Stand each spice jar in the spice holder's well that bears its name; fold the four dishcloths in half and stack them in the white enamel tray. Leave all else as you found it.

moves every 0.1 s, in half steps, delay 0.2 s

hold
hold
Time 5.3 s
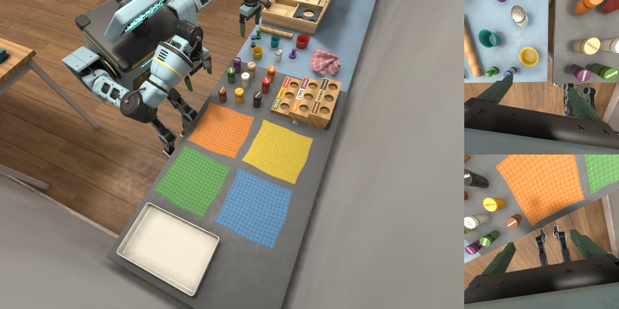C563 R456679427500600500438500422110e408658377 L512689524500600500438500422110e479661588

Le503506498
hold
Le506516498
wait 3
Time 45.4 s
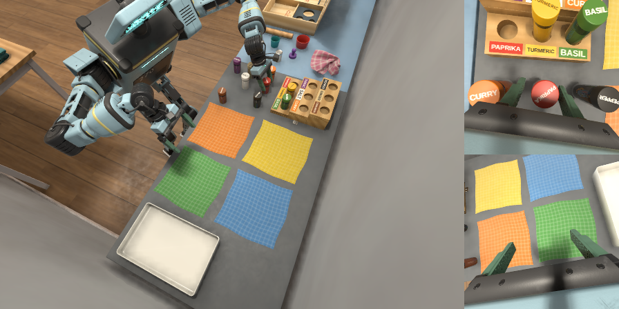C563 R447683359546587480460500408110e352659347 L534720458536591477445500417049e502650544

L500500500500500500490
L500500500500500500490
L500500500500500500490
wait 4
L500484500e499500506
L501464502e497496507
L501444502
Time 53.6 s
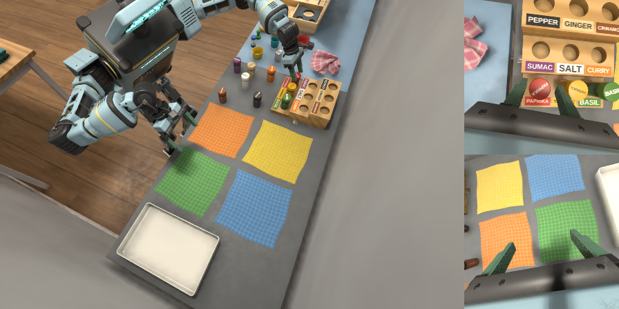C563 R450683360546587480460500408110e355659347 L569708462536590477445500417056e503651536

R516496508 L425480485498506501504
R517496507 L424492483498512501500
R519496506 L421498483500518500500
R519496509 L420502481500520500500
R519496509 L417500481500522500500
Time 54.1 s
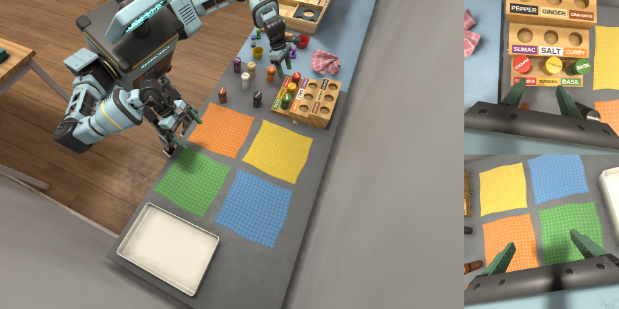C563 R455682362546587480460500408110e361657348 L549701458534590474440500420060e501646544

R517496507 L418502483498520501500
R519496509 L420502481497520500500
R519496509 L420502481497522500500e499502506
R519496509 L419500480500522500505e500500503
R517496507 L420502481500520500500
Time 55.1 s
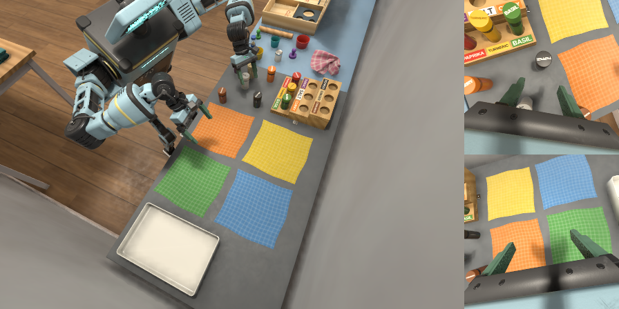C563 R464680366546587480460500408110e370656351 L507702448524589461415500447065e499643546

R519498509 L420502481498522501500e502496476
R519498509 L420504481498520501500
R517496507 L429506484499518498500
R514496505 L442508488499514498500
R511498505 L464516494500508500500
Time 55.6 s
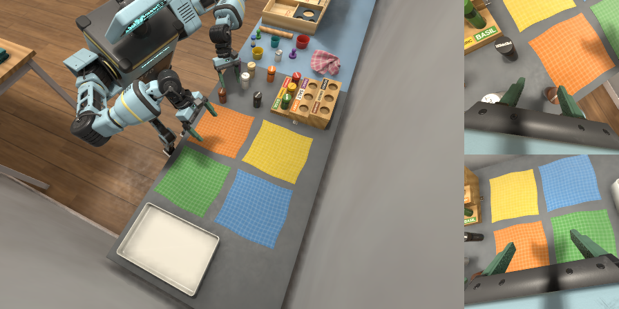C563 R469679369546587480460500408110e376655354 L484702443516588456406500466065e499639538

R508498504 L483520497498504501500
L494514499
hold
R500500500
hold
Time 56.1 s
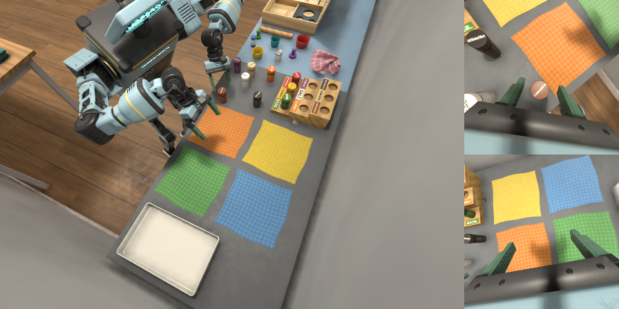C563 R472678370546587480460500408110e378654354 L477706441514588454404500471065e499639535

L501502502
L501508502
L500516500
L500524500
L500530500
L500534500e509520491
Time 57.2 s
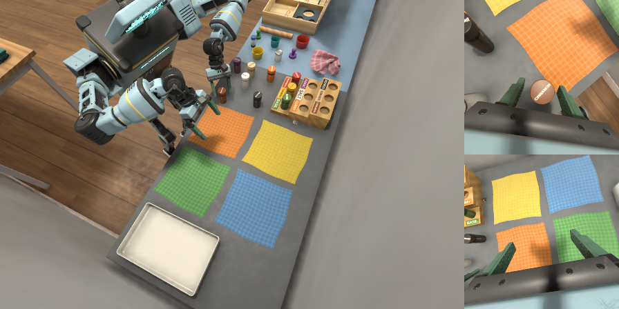C563 R472678370546587480460500408110e378654354 L477718441514588454404500471065e502646532

hold
hold
hold
L500500500500500500460
L500500500500500500460
L500500500500500500460
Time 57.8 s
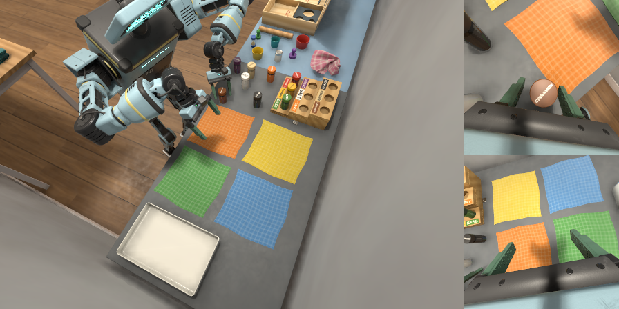C563 R472678370546587480460500408110e378654354 L477720441514588454404500471065e502647532

L500500500500500500460
L500500500500500500490
L500500500500500500490
L500500500500500500490
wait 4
L500484500
L500464500
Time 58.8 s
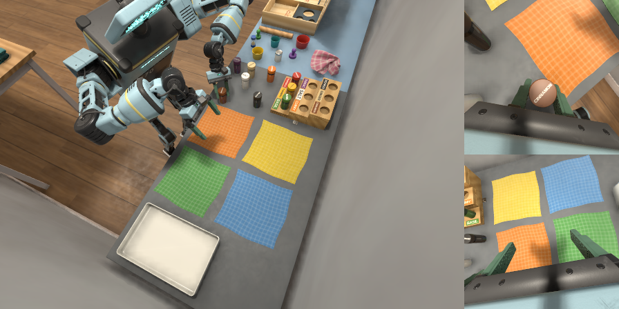C563 R472678370546587480460500408110e378654354 L477720441514588454404500471041e502647532

L500442500
L500428500
L500418500e484466519
L500418500e484468519
L511426502501498502500e486474518
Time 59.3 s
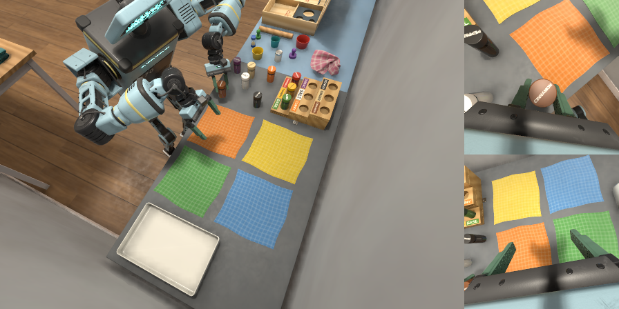C563 R472678370546587480460500408110e378654354 L477704441514588454404500471041e499639535

L522436504500494500500e490484520
L545456507500490500500
L565474512500484500500
L578488515500480500500
L582494517502478499500
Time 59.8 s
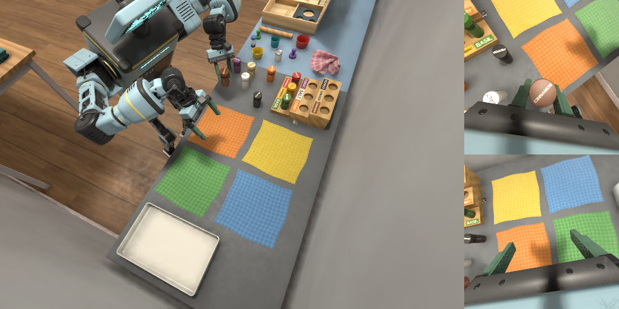C563 R472678370546587480460500408110e378654354 L486690443516588456407499464041e497636542

L585496518502478499500
L585496518500480500500
L586496517499478498500e504516512
L583496516499478498500
L585496515500478500500
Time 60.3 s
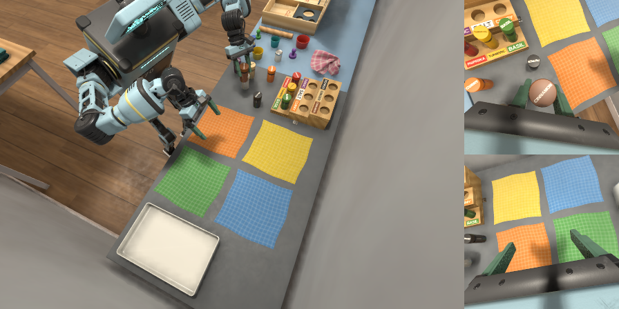C563 R472678370546587480460500408110e378654354 L509689448525588460416500447041e497639547

L583496516500478500500
L585496515500478500500
L583496516499480498500
L583494516500478497500
L583494516502478499500
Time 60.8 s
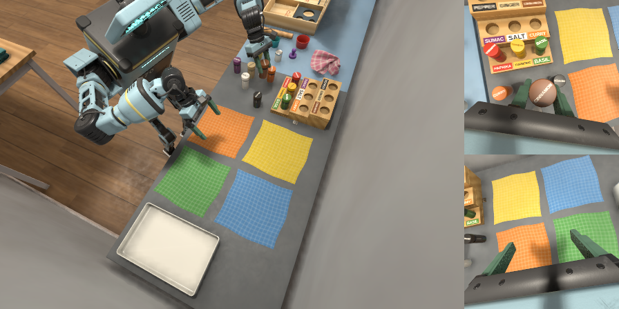C563 R472678370546587480460500408110e378654354 L530688452531588465427499432041e498640547

L583496516500478500500e507508483
L585498518500478500500e508510480
Re497494500 L583496519499478498500e507506475
L580494519499480498500
L575492515499480498500
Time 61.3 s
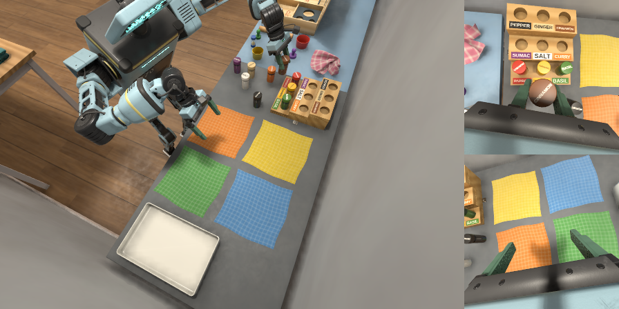C563 R472678370546587480460500408110e377654355 L555687457538588473444499417041e500642541

L567496514502482499500
L553496509502486499500
L536498506500490500500
L518498504
L506498501
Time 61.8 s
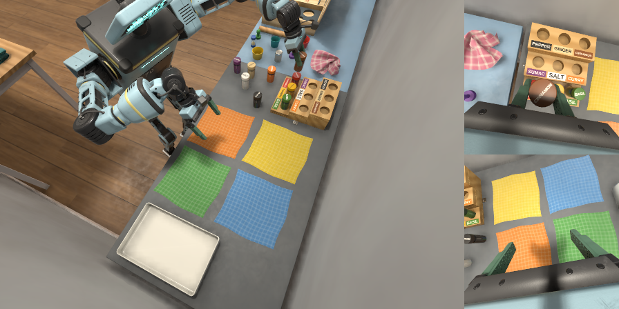C563 R472678370546587480460500408110e377654355 L571686460542589480457500410041e501643533

hold
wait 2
B503497501
B508493503
B514488505
B519483507
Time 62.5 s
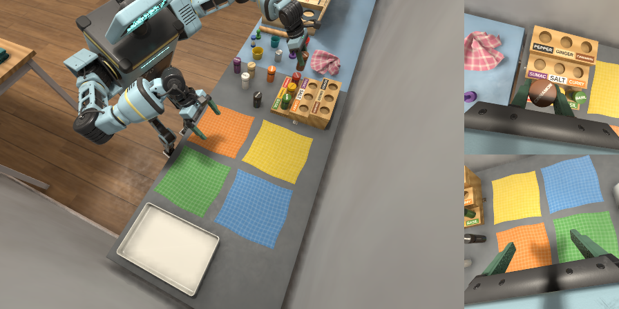C563 R472678369546587480461500408110e378654353 L572686461542588480457500410041e501643531

B524478509
B529474511
B533471512
B536468513
B538466514
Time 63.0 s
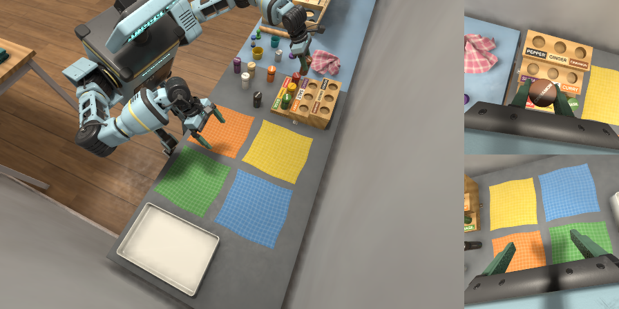C563 R479678356546587481464500407110e386653335 L576686450543588481460500408041e503643517

B540465515
B541464515
B541464516
B540465515
B539466514
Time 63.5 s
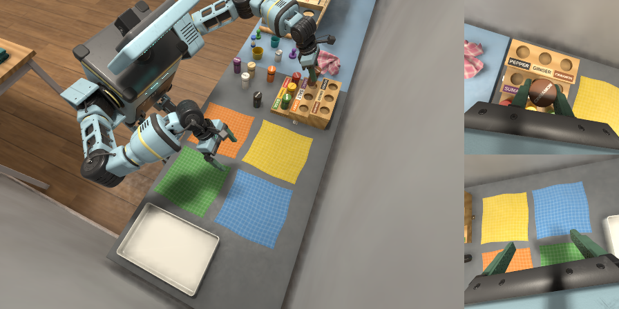C563 R492678334547587484469500405110e401654308 L583686434544588483465500406041e507643497

B537467514
B533470513
B529473511
B525478509
R499498503 B521482508
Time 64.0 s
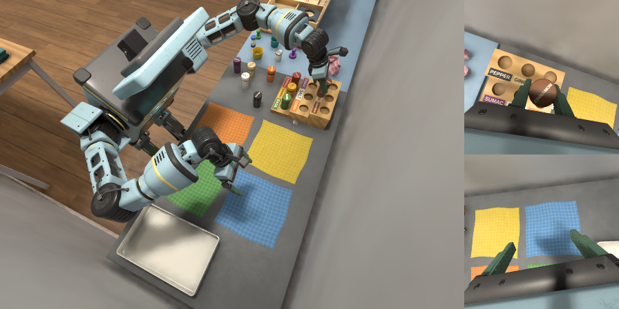C563 R504679316548587487473500404110e412654288 L590686420544588486470500405041e510643481

B516486506
B510491504
hold
hold
hold
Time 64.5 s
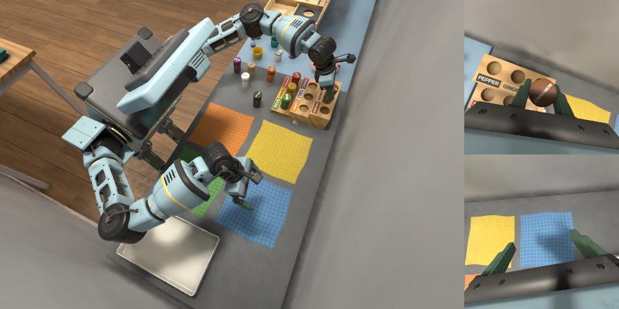C563 R511679306548587488476500403110e420654276 L594686412545588487472500404041e513643471

hold
hold
hold
hold
hold
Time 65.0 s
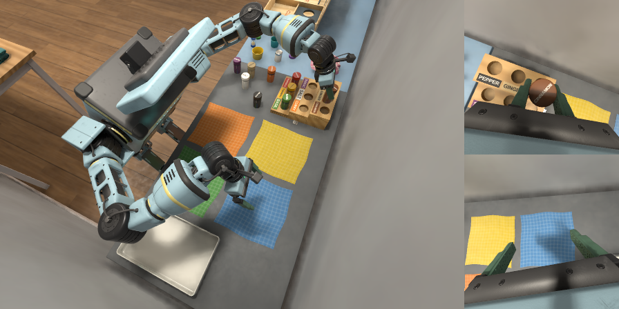C563 R510678306548587488476500403110e420654276 L594686412545588487472500404041e513643472

E507499
E529497
E561494
E588491
E598490
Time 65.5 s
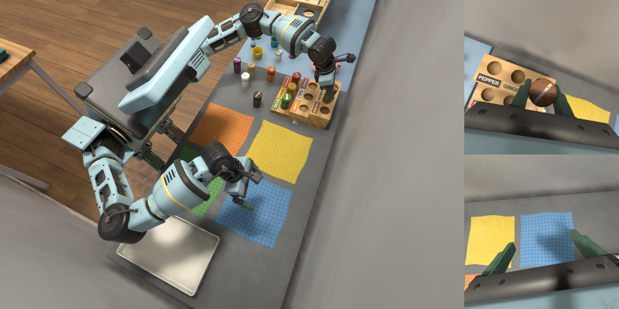C563 R510678306548587488476500403110e420654276 L594686412545588487472500404041e513643471

E585491
E556494
hold
hold
hold
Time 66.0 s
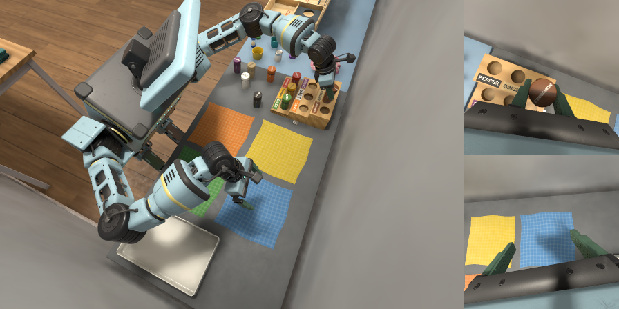C563 R511678306548587488476500403110e420654276 L594686412545588487472500404041e513643471

hold
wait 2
L502506496
L504514494
L506522490
L506528490500500498500
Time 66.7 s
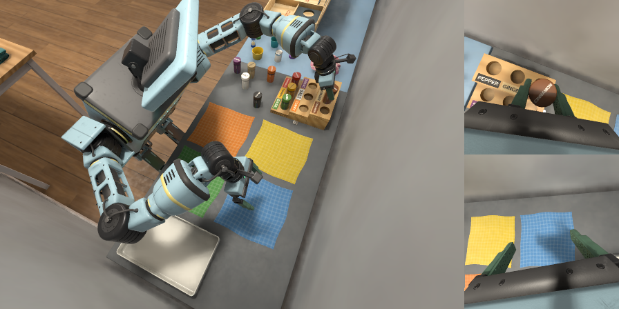C563 R510678306548587488476500403110e420654276 L595687412545588487472500404041e513643471

L506532492
L504530494
L502524496
L500516498
L498508500
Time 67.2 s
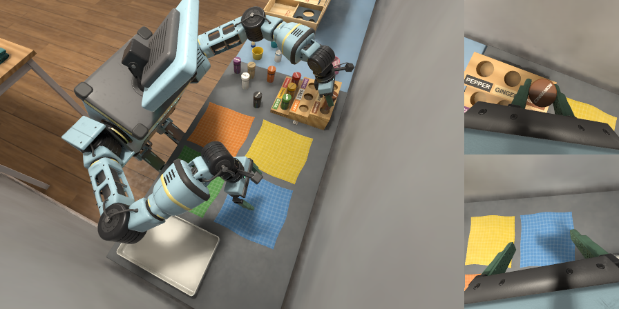C563 R511678306548587488476500403110e420654276 L596695410546588487472500404041e514646469

hold
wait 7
L500500500
L502504500
L502508500
L502508500
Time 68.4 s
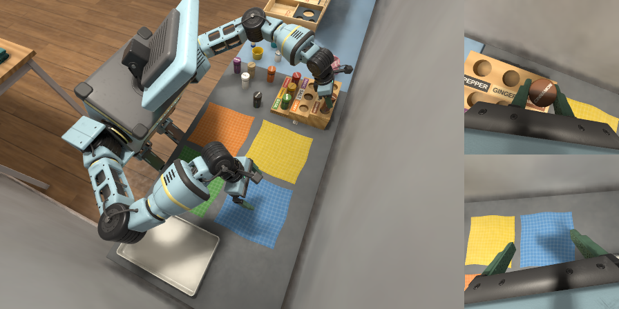C563 R510678306548587488476500403110e420654276 L596696410546588487472500404041e514647469

L500506500
L500506500
L500506500
L500504500
hold
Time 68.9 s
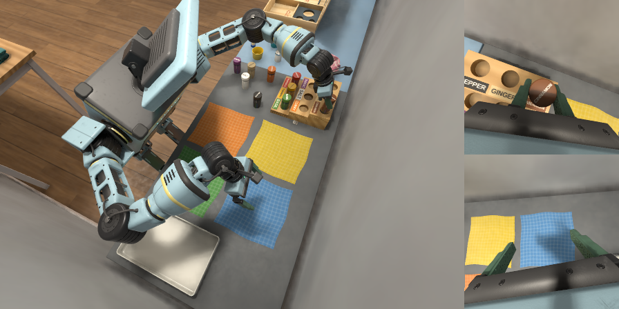C563 R510678306548587488476500403110e420654276 L596699410546588487472500404041e515648469

L500502500
hold
L500502500
L500504500
L498506500
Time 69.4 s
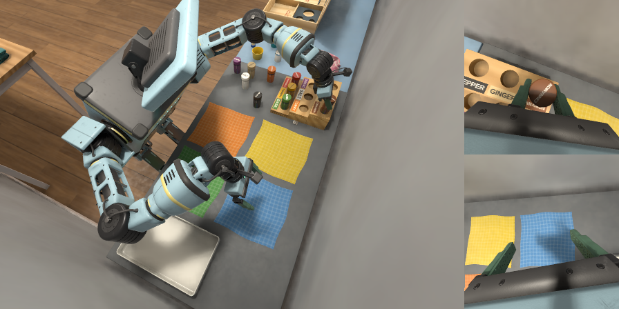C563 R510678306548587488476500403110e420654276 L596699410546588487472500404041e515648469

L498504500
L500504500
L500506500
L500506500
L500506500
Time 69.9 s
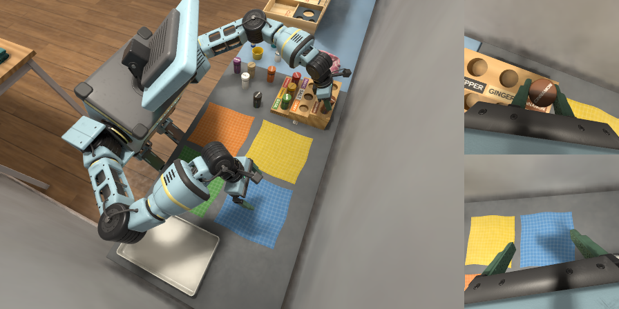C563 R510678306548587488476500403110e420654276 L596701410546588487472500404041e515648469

L500506500
L500506502
L500504502
L500504500
L500504500
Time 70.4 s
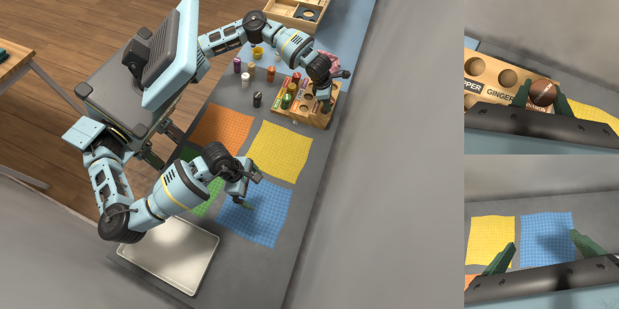C563 R510678306548587488476500403110e420654276 L596703410546588487472500404041e515649470

hold
L500502500
L500504500
hold
hold
L500500500
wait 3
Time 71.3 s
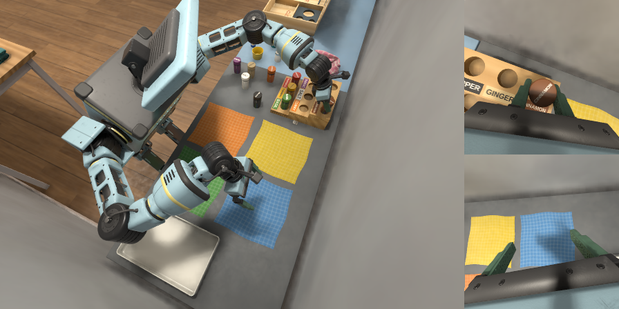C563 R511678306548587488476500403110e420654276 L596703410546588487472500404041e515649469

L500500500500500500515
hold
hold
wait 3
L500484500
L498468502
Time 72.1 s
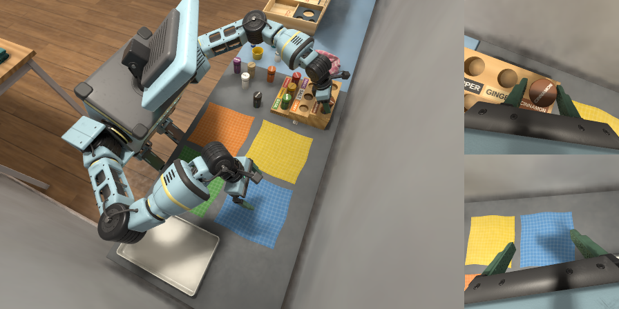C563 R510678306548587488476500403110e420654276 L596703410546588487472500404056e515649469

L494450504
L489444512
L473456527
L454472544
L443482555
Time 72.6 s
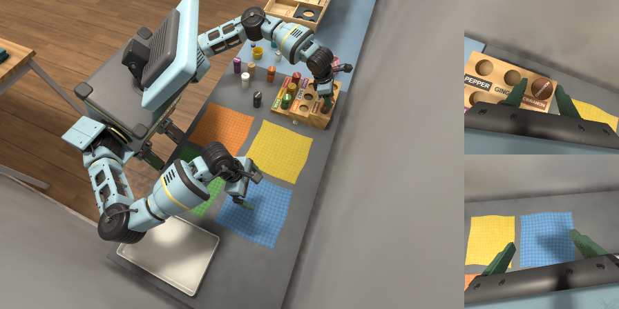C563 R510678306548587488476500403110e420654276 L595693411546588487472500404056e513644473

L441488557500500500504
L441498557500502502500
L441504555502504502500
L441508555502506502500
L437508557500506502500e464540574
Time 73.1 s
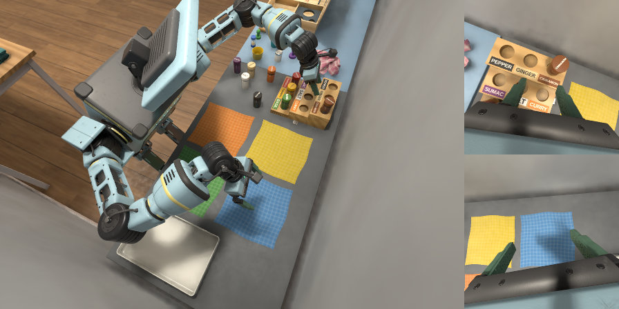C563 R510678306548587488476500403110e420654276 L581689425546588486472500404060e506644491

L439508557500504502500e463546570
L439508557500504502500
L441508557502504502500
L441508557502506502504
L439508557
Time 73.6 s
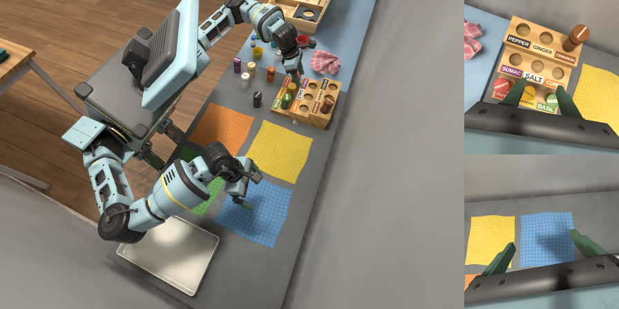C563 R511678306548587488476500403110e420654276 L564691440544588484467500406060e495653510

L439506557500504502500
L439506557500506502500
L439506557502506502500
L439508557502504502500
L439508557502504504500
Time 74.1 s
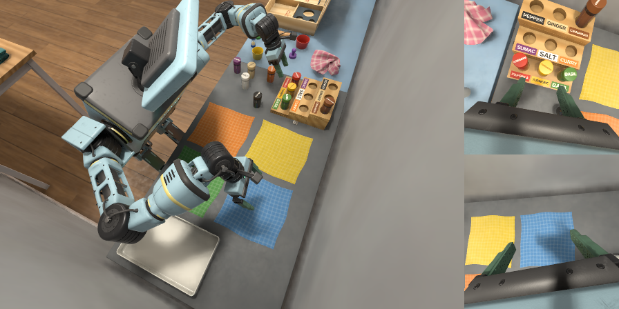C563 R510678306548587488476500403110e420654276 L546693457543589482462500407064e479674525

L439508557502504504500e451566516
L439506557502504502504e447566511
L439508559502506502500e446566507
L439508557500506502500e440556507
L441512557500504504500e433540511
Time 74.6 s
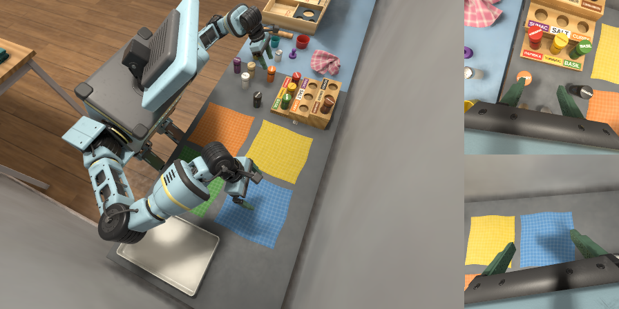C563 R510678306548587488476500403110e420653276 L529695472541589482458500409068e465694529

L445516551502504502500e425526512
L462528536e429516511
L479540521e440508507
L494542510500500502503e452500508
L498536504e468502502
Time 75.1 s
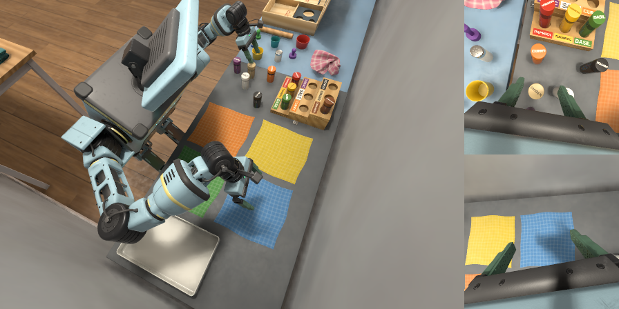C563 R510678306548587488476500403110e420654276 L516700484540590480455500411068e447701531

L500520500500500500495e484500501
Le496500500
hold
hold
hold
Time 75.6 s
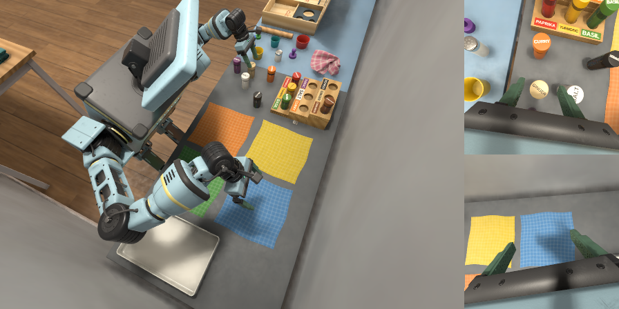C563 R510678306548587488476500403110e420653276 L516706485539590480455500411066e443701532

hold
L500506500
L500516502
L500524502
L500530500
L500534498
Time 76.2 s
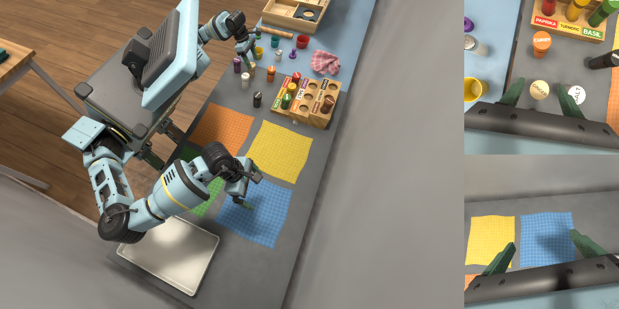C563 R510678306548587488476500403110e420654276 L516708485539590480455500411066e442702532

L500534500
L500534500
L500534500
L500526502
L500516502
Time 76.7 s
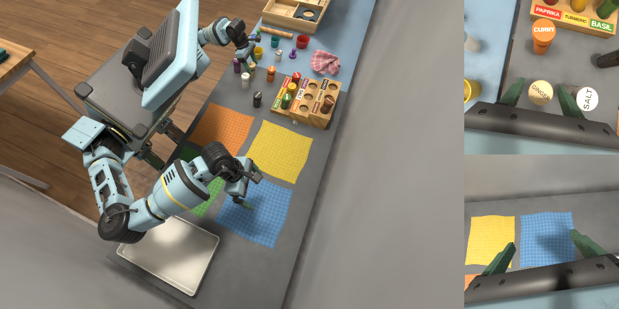C563 R510678306548587488476500403110e420654276 L516718485539590480455500411066e437705531

hold
L500502500
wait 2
L500500500500500500460
L500500500500500500460
L500500500500500500460
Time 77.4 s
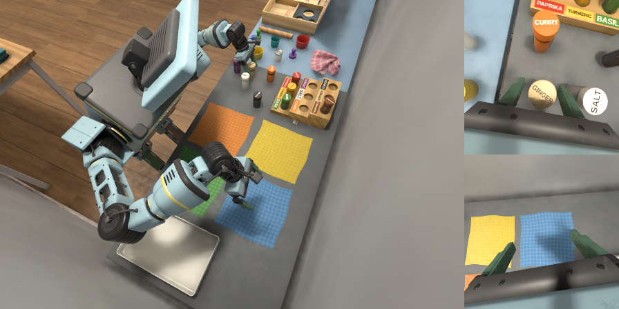C563 R510678306548587488476500403110e420654276 L516721485539590480455500411065e435706530

L500500500500500500460
L500500500500500500490
L500500500500500500490
L500500500500500500490
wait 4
L500482500
L500462500
L498444498
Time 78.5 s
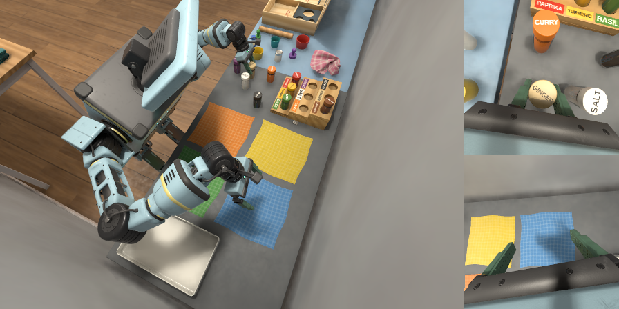C563 R510678306548587488476500403110e420654276 L516720485539590480455500411041e435706530

L498430498
L500424500e544462510
L502422500e539446514
L510430492e539446514
L523446483500498500500
